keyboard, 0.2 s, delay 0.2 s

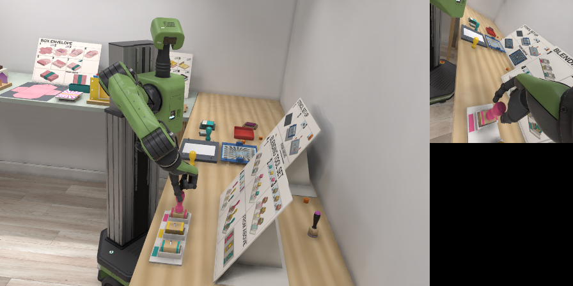R -50 577 958, 0 100 0, 68 0 73, 4, tips -1 33 124, 32 60 125, 7 43 72, -10 41 64. Base. Camera 675, 4 39 92, 100 -10 0

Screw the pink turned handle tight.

> x4 thumb 2 -3 1 index -1 3 1
